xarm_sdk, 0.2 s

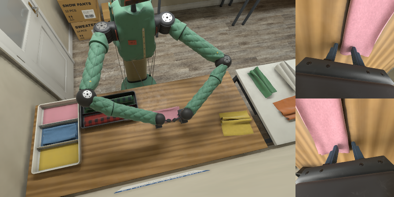R 734 19 28, -19 0 -98, 98 -1 -19, 42. L 740 225 27, -19 0 -98, -98 2 19, 42. Base. Camera 1075 -143 1272, -42 11 -90, 23 97 1
right.set_servo_cartesian([733.9, 19.4, 28.5, -169.1, 0.1, 89.6])
right.set_gripper_position(324)
left.set_servo_cartesian([740.1, 224.7, 26.7, 168.8, 0.0, -91.1])
left.set_gripper_position(327)
base.move(0.0, 0.0, 0.0)

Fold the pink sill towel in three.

right.set_servo_cartesian([731.4, 19.1, 21.0, -169.4, 0.1, 89.6])
left.set_servo_cartesian([739.1, 223.2, 18.0, 169.4, 0.1, -91.1])
